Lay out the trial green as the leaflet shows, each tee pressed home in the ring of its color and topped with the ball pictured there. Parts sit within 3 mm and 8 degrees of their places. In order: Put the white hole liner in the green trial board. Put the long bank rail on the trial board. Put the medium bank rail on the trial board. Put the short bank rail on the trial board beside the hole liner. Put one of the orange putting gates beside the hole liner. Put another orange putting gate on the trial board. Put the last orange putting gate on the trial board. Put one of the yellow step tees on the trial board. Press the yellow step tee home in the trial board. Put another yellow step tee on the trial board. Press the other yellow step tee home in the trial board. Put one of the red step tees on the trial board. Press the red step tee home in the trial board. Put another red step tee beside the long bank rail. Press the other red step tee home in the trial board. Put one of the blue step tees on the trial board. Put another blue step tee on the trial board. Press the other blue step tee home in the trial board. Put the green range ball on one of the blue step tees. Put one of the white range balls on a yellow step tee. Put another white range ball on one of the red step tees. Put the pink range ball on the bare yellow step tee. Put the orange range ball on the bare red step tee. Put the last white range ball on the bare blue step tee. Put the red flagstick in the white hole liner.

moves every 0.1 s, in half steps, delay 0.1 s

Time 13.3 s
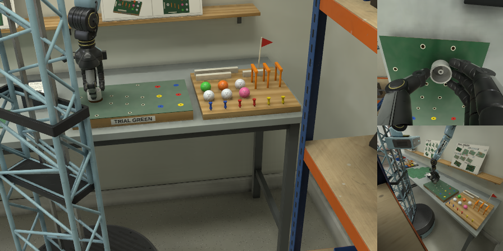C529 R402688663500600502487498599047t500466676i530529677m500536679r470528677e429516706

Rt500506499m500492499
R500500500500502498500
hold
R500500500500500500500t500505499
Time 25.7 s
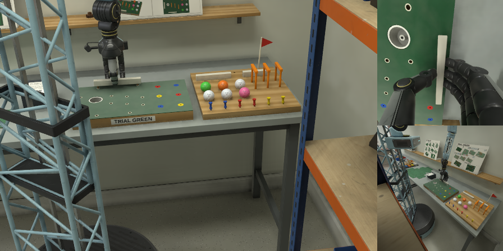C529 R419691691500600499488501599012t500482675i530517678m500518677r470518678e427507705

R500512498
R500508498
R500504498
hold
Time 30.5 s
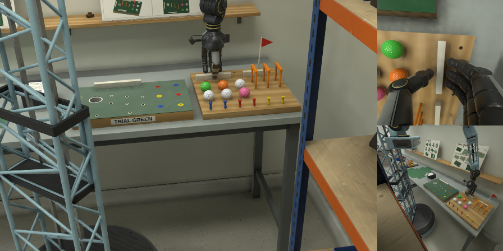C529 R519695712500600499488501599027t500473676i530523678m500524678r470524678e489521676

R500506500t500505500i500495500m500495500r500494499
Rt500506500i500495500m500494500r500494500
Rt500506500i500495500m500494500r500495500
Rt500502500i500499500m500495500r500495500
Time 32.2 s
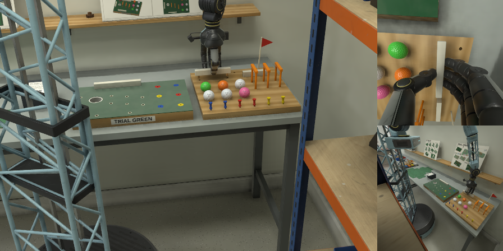C529 R517688710501600500488500599012t500481675i530517678m500517678r470517678e488510675

R418468432
R414478428
R414488428
R416492430
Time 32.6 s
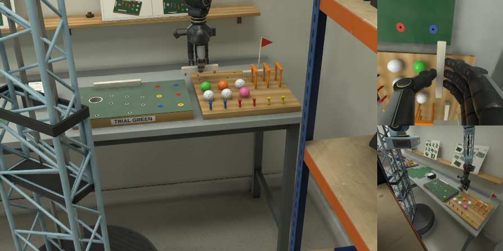C529 R503682698501600500488500599012t500481675i530517678m500517678r470517678e485501676

R414496430496500500500
R414496430
R412498427
R414498426
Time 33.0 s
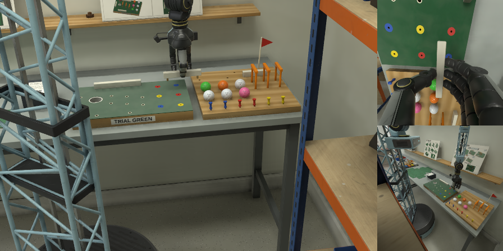C529 R485681683501600499488501599012t500481675i530517678m500517678r470517678e479496679

R414498428498500502500e484502514
R412498427e486508514
R412498428e482516517
R412496428e479520519
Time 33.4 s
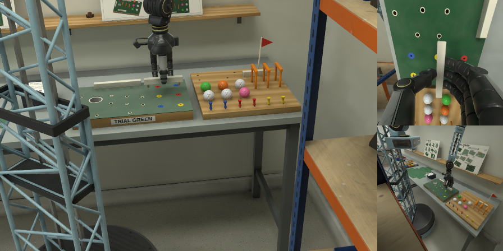C529 R467680668501600498488502599012t500481675i530517678m500517678r470517678e475496682

R414496428498500500500e477528521
R414498428
R412500428
R412500428498500502500
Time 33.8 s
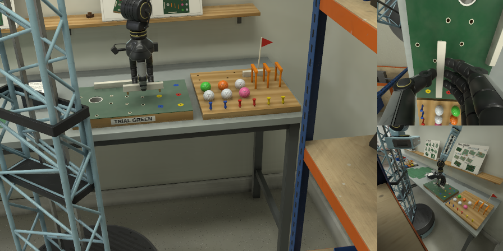C529 R447680651501600498488502599012t500481675i530517678m500517678r470517678e469504688

R414504428
R420510432
R434522444e477580519
R451532461e482578513
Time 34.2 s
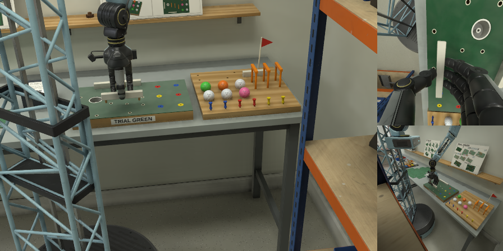C529 R429681636500600497488503599012t500481675i530517678m500517678r470517678e464518693

R475534477e492558510
R492526492e498536502
R500516498e504516498
Re504504498
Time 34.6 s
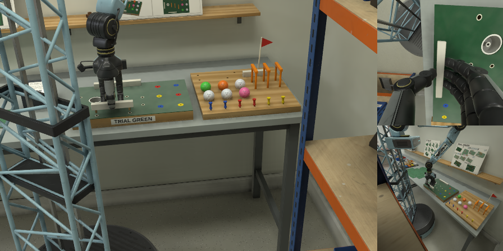C529 R424687632500600497488503599012t500481675i530517678m500517678r470517678e463527694

R500500500
hold
hold
hold
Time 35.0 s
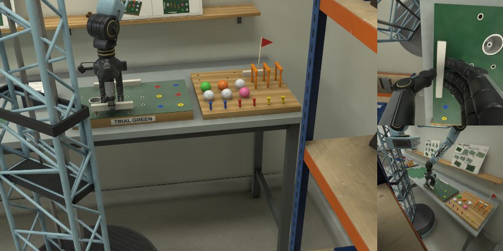C529 R424688632500600497488503599012t500481675i530517678m500517678r470517678e463527694

hold
R500500500500500498500
R500502500
R498504500500500498500
R500508500
R500510500
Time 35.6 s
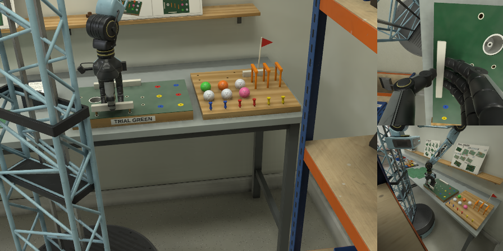C529 R424688632501600497488503599012t500481675i530517678m500517678r470517678e461528695

R500510500
R500508500
R500510500t500519492m500488495r500487495
R500500500
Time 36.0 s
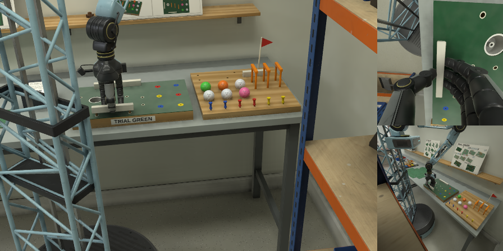C529 R424690632501600497488503599012t500481675i530516678m500517678r470517678e461530695

hold
hold
hold
hold
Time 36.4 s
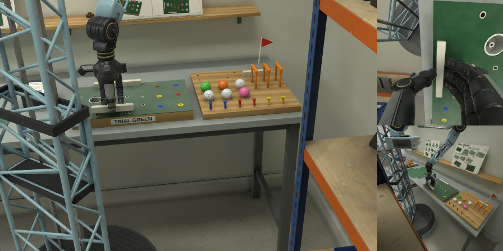C529 R424690633501600497488503599012t500481675i530516678m500517678r470517678e461529695

hold
R500494498
R500490498
R498490498500502498500
R496494500
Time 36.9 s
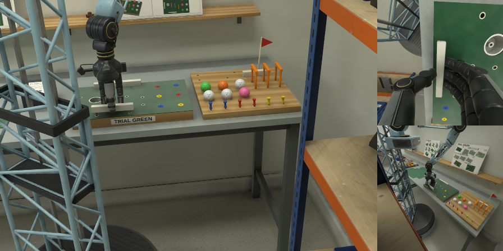C529 R424689632501600497488503599012t500481675i530516678m500517678r470517678e461528695

R496498500502502498500
hold
hold
hold
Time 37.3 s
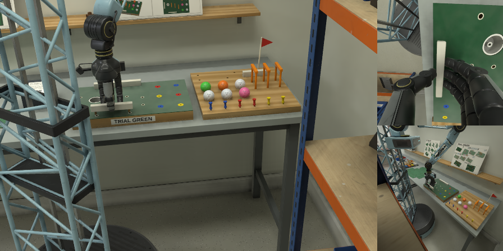C529 R424688632503600498490502599012t500481675i530516678m500517678r470517678e460529696

hold
R500504500
R500510500
R500512500
R500510500
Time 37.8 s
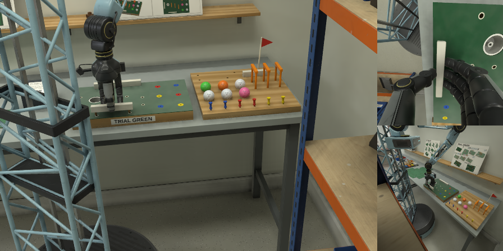C529 R424690632503600498490502599012t500481675i530517678m500517678r470517678e460530696

R500500500
hold
hold
hold
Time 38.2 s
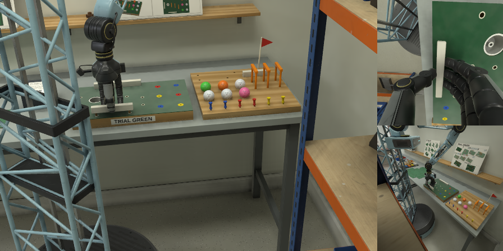C529 R424690632503600498490502599012t500481675i530517678m500517678r470517678e460530696

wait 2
R500496500
R500494500
R504494500
R506494500498498502500
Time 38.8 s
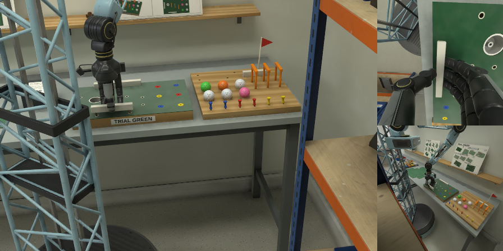C529 R424689632503600498489502599012t500481675i530517678m500517678r470517678e460530696

hold
hold
hold
R500502500
R500508500
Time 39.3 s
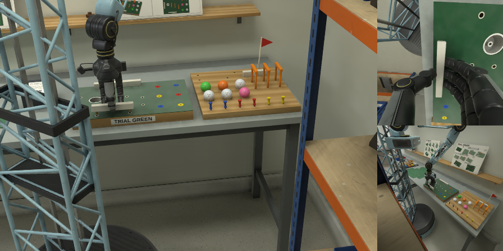C529 R424688632502600497489503599012t500481675i530517678m500517678r470517678e461528695

R500510500
R500512500
R500512500
R500500500
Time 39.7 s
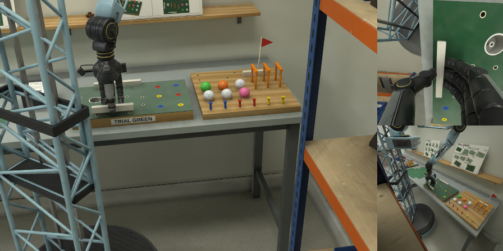C529 R424690633502600497489503599012t500481675i530517678m500517678r470517678e460530696

hold
hold
hold
hold
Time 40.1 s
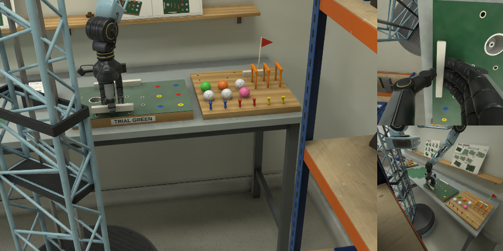C529 R424690633502600497489503599012t500481675i530516678m500517678r470517678e460530696

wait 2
R502496500
R502492500
R500490500500500498500
R498492500
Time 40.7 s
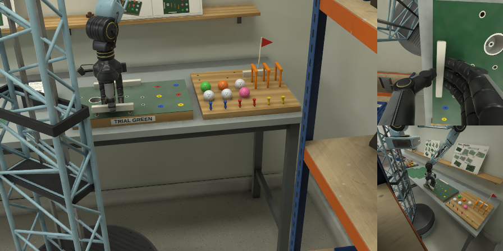C529 R425689633502600497489503599012t500481675i530517678m500517678r470517678e460528696

R498496502
hold
hold
hold
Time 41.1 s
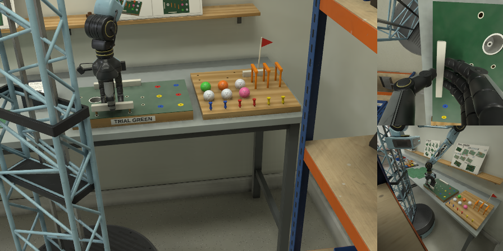C529 R424688633503600497489503599012t500481675i530517678m500517678r470517678e459528696

hold
R500504500
R500510500
R500512500
R500510500
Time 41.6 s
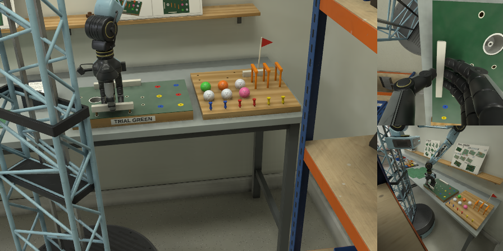C529 R424689633503600497489503599012t500481675i530517678m500517678r470517678e459529696

R500510500
R500512500
R500512500
R500510500
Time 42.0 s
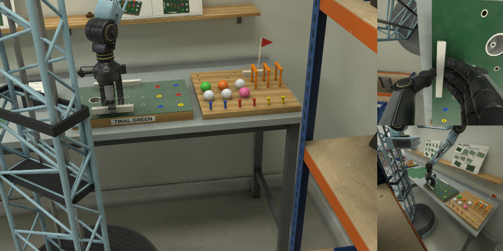C529 R424692633503600497489503599012t500481675i530516678m500517678r470517678e459532696

hold
R500502500
hold
hold
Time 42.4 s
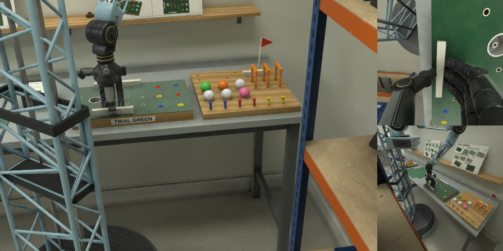C529 R424693633503600497489503599012t500481675i530516678m500517678r470517678e459532696

R500500500t500510496i500494498m500494498r500493497
Rt500501500i500499500m500499500r500499500
Rt500499500i500501500m500501500r500501500
hold
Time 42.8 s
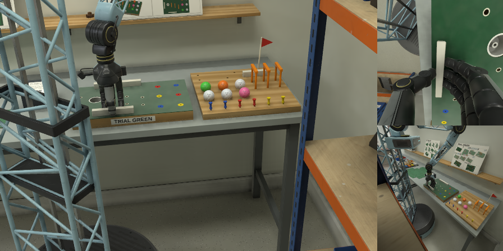C529 R424693633503600497489503599015t500479676i530517678m500517678r470517678e459532696

R500500500t500500499i500501500m500501500r500501500
R500498500i500501500m500501500r500501500
R500488500t500496500i500505500m500505500r500506500
R504476502t500493500i500507500m500507500r500507500
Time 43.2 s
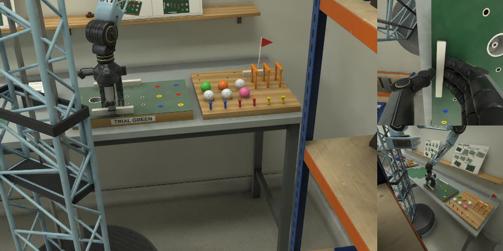C529 R424693633503600497489503599017t500478676i530519678m500519678r470519678e459532696

R524464515t500493500
R547460527t500496500
R561466536t500499500
R563478536500498500500t500499500i500502500m500502500r500502500
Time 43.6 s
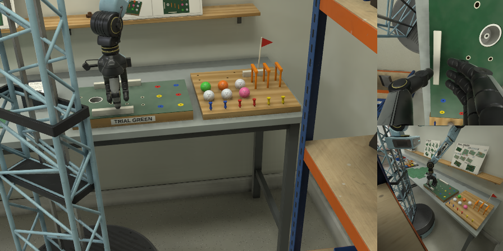C529 R431685637503600497489503599030t500472676i530525678m500525678r470525678e461522695

R551488529502490500500t500495500i500505500m500505500r500505500
R539492525502480498500t500492500i500509500m500508500r500508500
R543494527504470498500t500489500i500511500m500511500r500510500
R555492534504462498500t500489500i500511500m500512500r500511500
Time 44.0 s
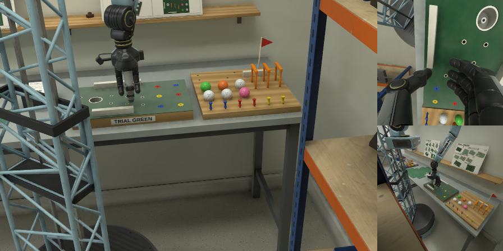C529 R442683644504600499476501597044t500465676i530533678m500533678r470533678e464511693

R575492544504462498500t500488500i500511500m500512500r500512500e506462490
R592490555502464498500t500488500i500511500m500511500r500512500e515454482
R598490559502466498500t500487500i500512500m500511500r500512500e527454475
R600490561504468498500t500487500i500512500m500512500r500512500e533460471
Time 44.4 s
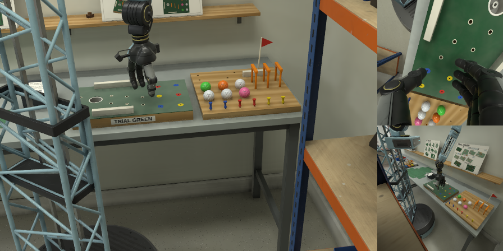C529 R460681655504600503450500587071t500452676i530546678m500547678r470547678e467502689

R600490559504468496500t500487500i500512500m500512500r500512500e537466467
R600490559504468496500t500488500i500512500m500512500r500512500e541470463
R598490559504470498500t500488500i500512500m500511500r500511500e545476459
R600490557504470498500t500488500i500511500m500511500r500511500e553478453
